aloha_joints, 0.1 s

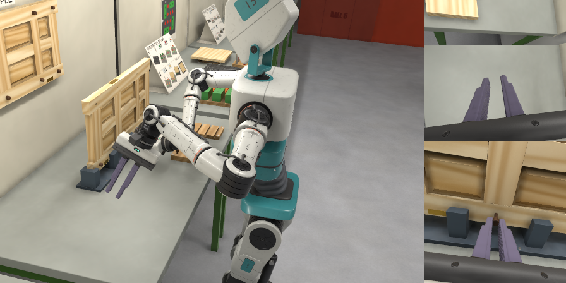R joints 83 9 -127 100 1 -88 -53, 588 -39 72, 97 -1 -25, -1 -100 0, 13. L joints 106 96 -91 126 72 -91 -57, 401 487 214, 40 28 -87, 91 2 42, 23. Torso joints 397. Base. Camera -90 1496 939, 18 -88 -45, -97 -23 6
[1.854, 1.670, -1.581, 2.207, 1.249, -1.584, -0.994, 0.18, 1.445, 0.164, -2.225, 1.743, 0.010, -1.538, -0.924, 0.10, 0.397, 0.000, 0.000, 0.000]

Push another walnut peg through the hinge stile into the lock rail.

[1.854, 1.670, -1.580, 2.207, 1.249, -1.585, -0.995, 0.18, 1.448, 0.166, -2.220, 1.711, 0.013, -1.501, -0.929, 0.00, 0.397, 0.000, 0.000, 0.000]
